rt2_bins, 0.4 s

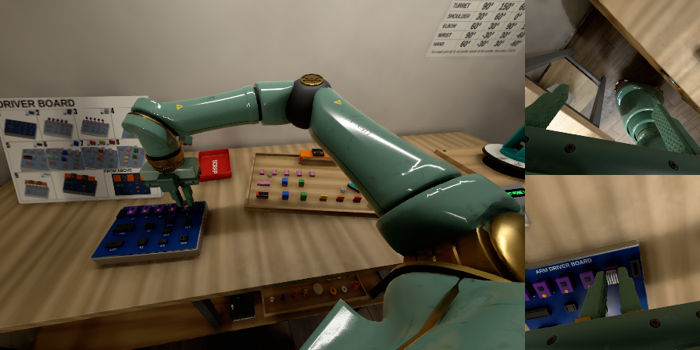R 547 -79 69, 0 0 -100, -53 -85 0, 16. L 452 360 237, 0 0 -100, 0 -100 0, 110. Base. Head -38 40. Camera 182 -52 413, 61 -47 -64, -61 -79 0

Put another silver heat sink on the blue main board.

0 128 128 131 128 128 128 192 128 128 128 128 128 128 0 128 128 128 128 128
